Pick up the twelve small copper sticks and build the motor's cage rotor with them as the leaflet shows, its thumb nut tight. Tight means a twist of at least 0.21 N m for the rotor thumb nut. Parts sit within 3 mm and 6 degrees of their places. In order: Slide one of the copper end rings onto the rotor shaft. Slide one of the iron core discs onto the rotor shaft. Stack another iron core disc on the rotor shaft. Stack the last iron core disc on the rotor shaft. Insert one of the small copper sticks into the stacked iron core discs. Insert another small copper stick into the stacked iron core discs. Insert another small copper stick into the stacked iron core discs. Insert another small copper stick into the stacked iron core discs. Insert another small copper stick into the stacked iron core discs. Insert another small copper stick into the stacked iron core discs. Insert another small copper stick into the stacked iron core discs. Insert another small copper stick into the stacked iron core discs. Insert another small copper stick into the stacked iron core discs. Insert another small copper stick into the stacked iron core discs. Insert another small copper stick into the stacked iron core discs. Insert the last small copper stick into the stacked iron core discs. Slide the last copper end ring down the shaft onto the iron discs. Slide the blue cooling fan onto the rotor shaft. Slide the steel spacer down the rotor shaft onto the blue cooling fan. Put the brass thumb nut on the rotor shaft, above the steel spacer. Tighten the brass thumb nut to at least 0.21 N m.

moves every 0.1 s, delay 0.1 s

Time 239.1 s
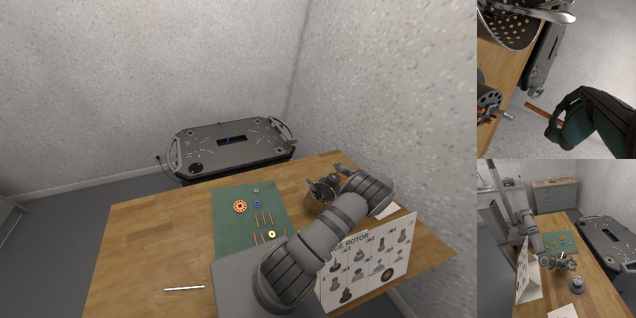C546 R633652385543544579415491552000t516530590i516546592m505537553e580590303

R505532501
R501524501
hold
hold
hold
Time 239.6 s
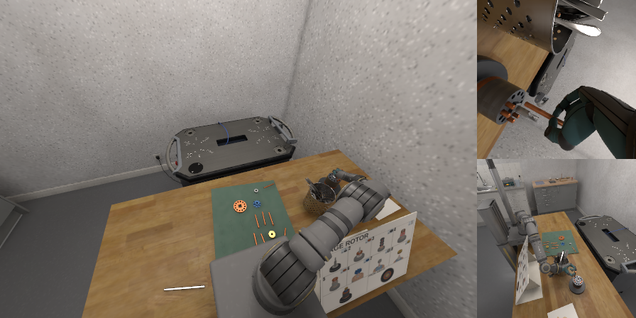C546 R635662385541542581411498546000t516530590i516546592m505537553e582598304

R500500500
R500500500499500500500
hold
hold
hold
hold
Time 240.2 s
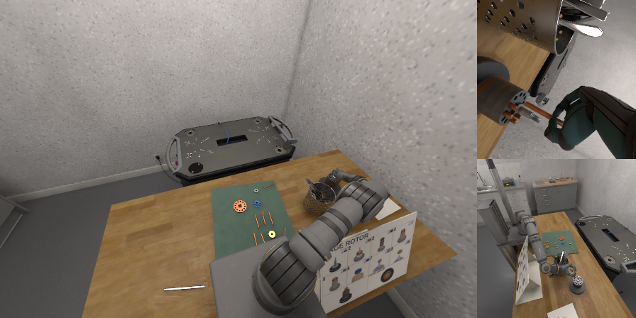C546 R635662385541543581411498546000t516530590i516546592m505537553e582598304

hold
R499499501
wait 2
R498502501
R498505502
R499510502
R499512501
R499511500
